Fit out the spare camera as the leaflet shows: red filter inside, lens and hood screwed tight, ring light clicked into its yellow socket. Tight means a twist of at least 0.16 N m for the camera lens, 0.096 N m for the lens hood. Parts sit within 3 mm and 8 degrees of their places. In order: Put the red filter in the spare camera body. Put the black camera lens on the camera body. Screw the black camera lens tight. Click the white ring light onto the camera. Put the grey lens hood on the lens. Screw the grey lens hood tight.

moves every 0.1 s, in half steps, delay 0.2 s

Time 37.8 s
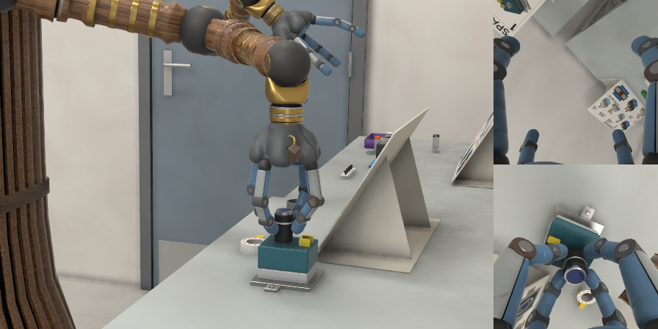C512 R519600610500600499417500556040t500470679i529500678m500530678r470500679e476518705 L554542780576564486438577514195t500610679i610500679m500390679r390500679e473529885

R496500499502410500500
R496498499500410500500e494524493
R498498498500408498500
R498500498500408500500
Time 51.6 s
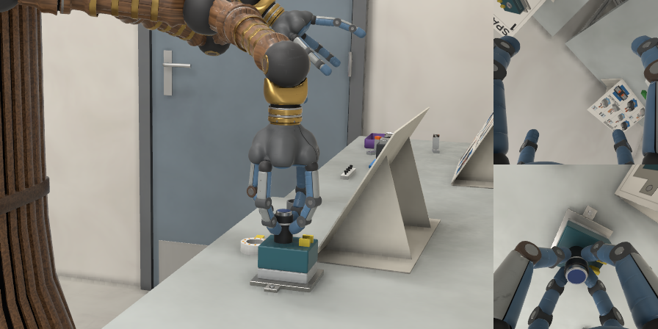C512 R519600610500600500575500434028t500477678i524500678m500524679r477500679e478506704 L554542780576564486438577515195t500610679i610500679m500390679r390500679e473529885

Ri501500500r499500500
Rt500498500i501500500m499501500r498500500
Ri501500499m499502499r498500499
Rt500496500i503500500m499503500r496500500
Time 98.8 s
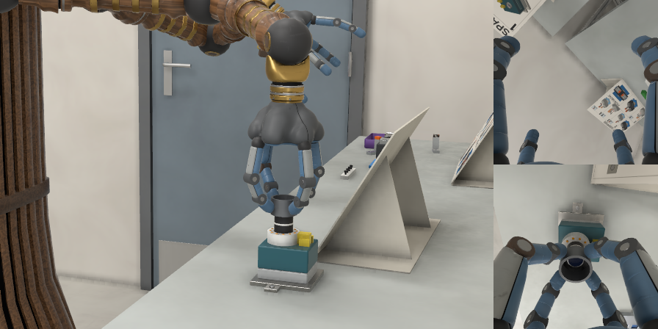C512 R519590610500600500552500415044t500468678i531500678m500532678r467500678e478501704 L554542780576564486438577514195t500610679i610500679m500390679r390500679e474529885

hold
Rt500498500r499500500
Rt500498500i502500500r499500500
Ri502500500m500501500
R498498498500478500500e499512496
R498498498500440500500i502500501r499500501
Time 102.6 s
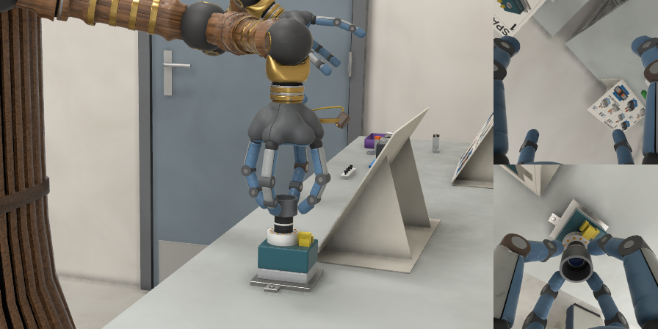C512 R519590610500600500463500407055t500462679i537500679m500537678r463500679e476516705 L554542780576564486438577515195t500610679i610500679m500390679r390500679e473529885

R498500498502464500500t500507500i494500500m500496500
Rt500506500i494500500m500494500r506500500
Rt500502499i497500500m500497499r502500499
Rt500506498i495500498m500491497r507500497
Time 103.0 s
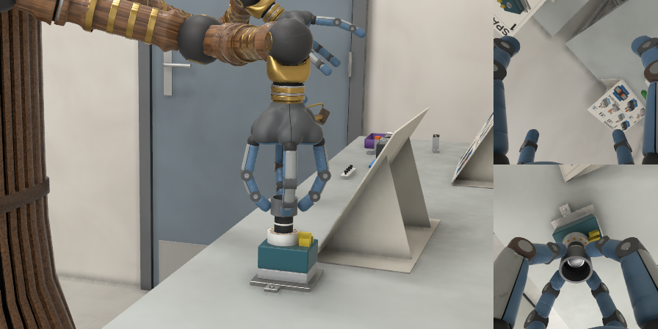C512 R519590610499600500511500401044t500469680i533500679m500532680r467500679e475523704 L554542780576564486438577515195t500610679i610500679m500390679r390500679e473529885

Rt500509496i490500495m500486494r512500494
R498500498500514500500t500512494i485500492m500482491r516500492
R498498498500552500500i486500493m500483492
R496498499500584498500t500508496i491501495m500487494r511500495
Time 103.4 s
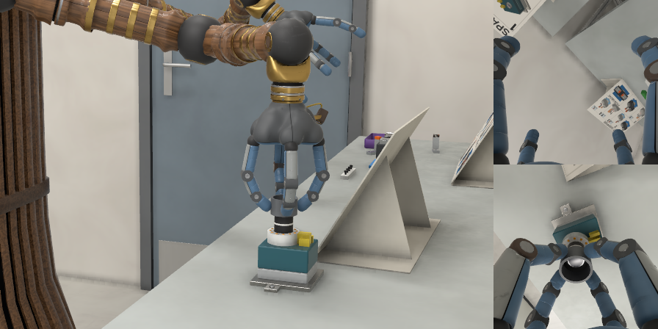C512 R519590610499600500510500400042t500470679i530500679m500531679r469500679e475523704 L554542780576564486438577514195t500610679i610500679m500390679r390500679e473529885

R496498499500594498500t500509496i490501495m500486494r512500495
R498498498500596500500t500511495i487501494m500484493r514500494
R498498498500594500500e507466496
R496498499500590500500
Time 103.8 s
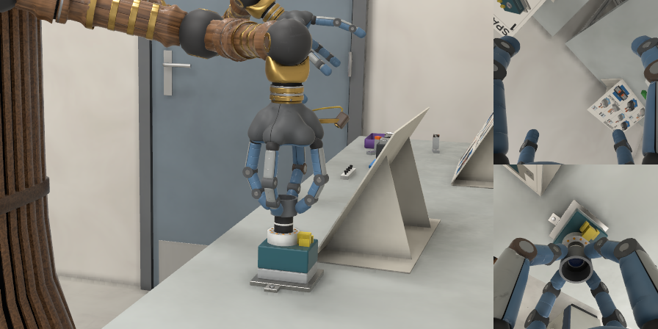C512 R519590610500600500449500414041t500470679i530500678m500531679r469500679e475520705 L554542780576564486438577514195t500610679i610500679m500390679r390500679e473529885

R496498501500590500500e505474497
R496498501500590500500
R496498501500590500500
R496498501500592500500
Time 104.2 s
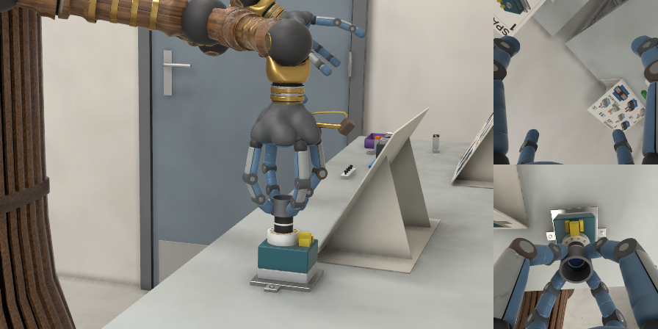C512 R519590610500600500405500468041t500470679i531500678m500531679r470500678e477513705 L554542780576564486438577514195t500610679i610500679m500390679r390500679e473529885

R496498501500592500500
R496498501500590500500
R496498501500590500500
R496498501500590500500
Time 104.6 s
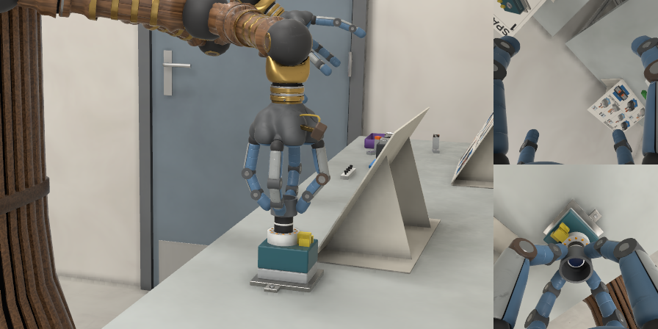C512 R519590610500600500408500538041t500470679i531499678m500531679r470500678e477510705 L554542780576564486438577515195t500610679i610500679m500390679r390500679e473529885

R496498501500590500500
R496498501500590500500
R496498501500590500500e501502494
R498498500500590500500
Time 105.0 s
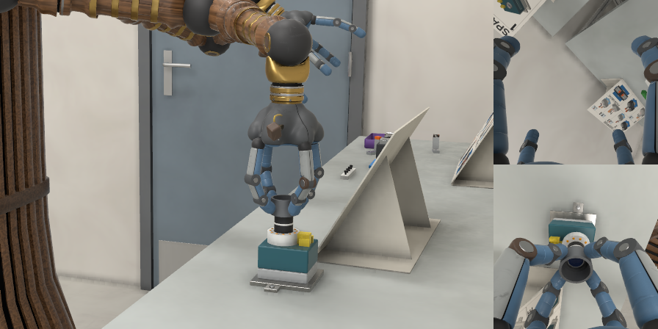C512 R519590610500600500454500589041t500470679i530499678m500531679r470500678e477507705 L554542780576564486438577515195t500610679i610500679m500390679r390500679e473529885

R498498500500590500500
R496498501500590500500m498484493
R498498500500590500500
R498498500500590500500
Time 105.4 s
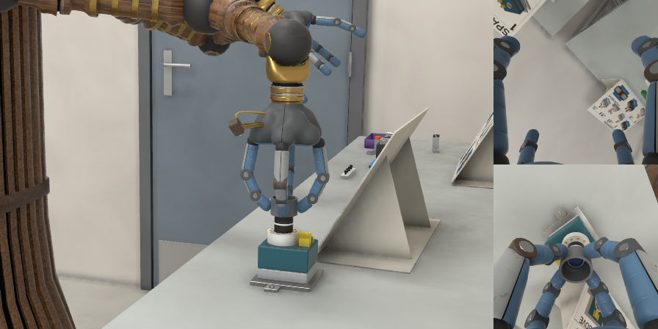C512 R519590610500600499523501597041t500470679i530499678m500531679r469500679e478506705 L554542780576564486438577515195t500610679i610500679m500390679r390500679e473529885

R498498500500590498500
R498498500502592498500
R498498500502592500500e500504492
R498498500500590500500
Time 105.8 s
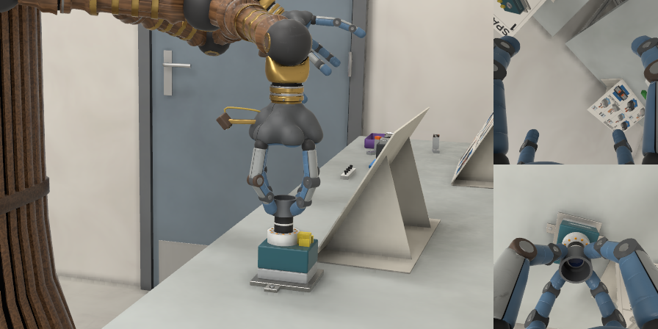C512 R519591610500600499581500559041t500470679i530500678m499531679r469499679e478505705 L554542780576564486438577514195t500610679i610500679m500390679r390500679e473529885

R498498500500590500500
R498498500502590500500
R498498498502590500500m501484492r515501493
R498498498500590500500
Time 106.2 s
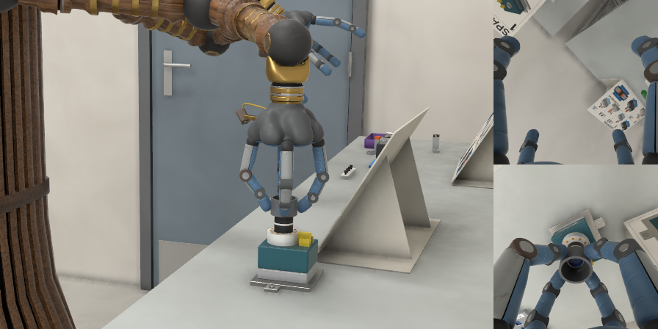C512 R519591610500600500600500492041t500470679i530500678m499531679r469499679e478504705 L554542780576564486438577514195t500610679i610500679m500390679r390500679e473529885

R498498498500590500500
R498498498500590500500
R498498498500570500500t500506498i494500497m500492497r507500497
R498498498500532498500t500499500i499500500m500499500r500499500
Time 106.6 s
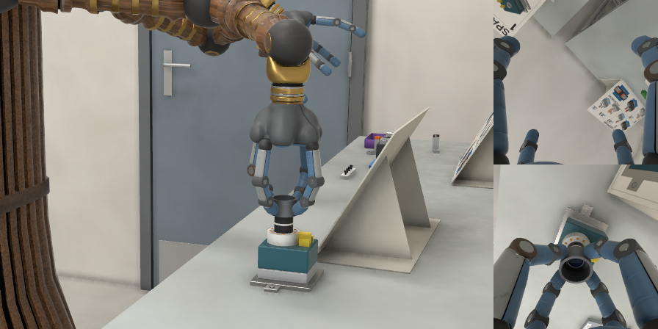C512 R519591610499600500571500429041t500470679i530500678m500531679r469500679e478503705 L554542780576564486438577514195t500610679i610500679m500390679r390500679e473529885

Ri501500500m500501500r499500500
Rt500498500i501500500m500502500r499500500
Rt500498500i502500500r498500500
Rt500497500i503500500m500502500r498500500
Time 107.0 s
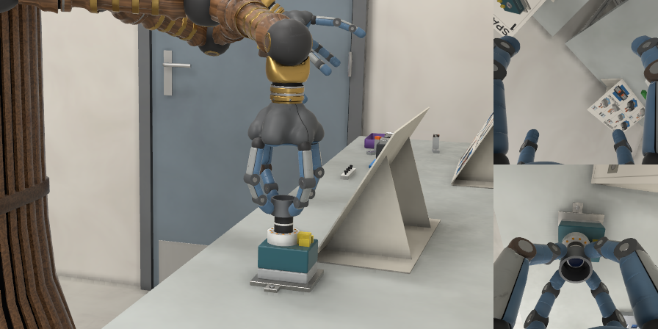C512 R519590610500600500552500415045t500468679i532500679m500533679r467499679e478502705 L554542780576564486438577514195t500610679i610500679m500390679r390500679e473529885

Rt500495500i506500500m500504500r494500500
Ri504500500r496500500
hold
Rr500501500
R498498498500480500500
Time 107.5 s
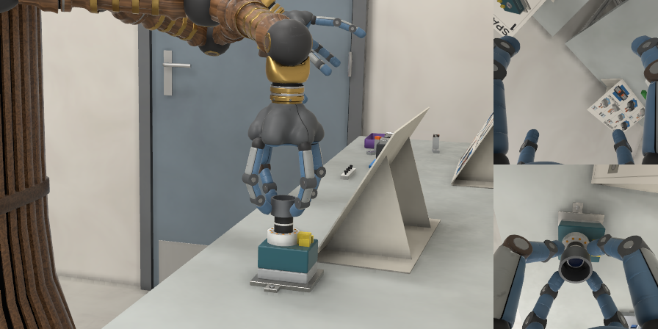C512 R519590610500600500553500415054t500463679i537500679m500536679r463499679e478502705 L554542780576564486438577514195t500610679i610500679m500390679r390500679e473529885

R498498498500442500500e499514496
R496498499500416500500
R496500499500410500500
R498500500500410500500
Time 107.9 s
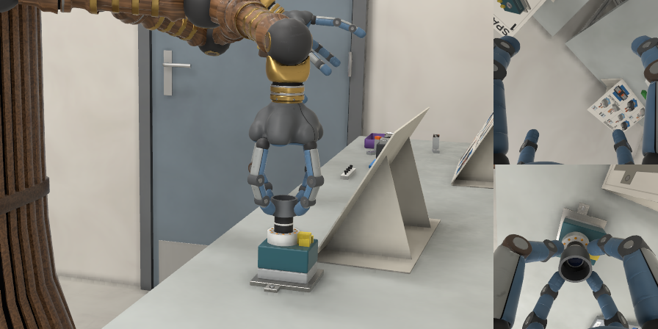C512 R519590610500600500575500434055t500463679i537500679m500537679r463500679e478503705 L554542780576564486438577515195t500610679i610500679m500390679r390500679e473529885

R498500498500410500500
R498498498500410500500
R498498498500410500500
R498500498500408500500
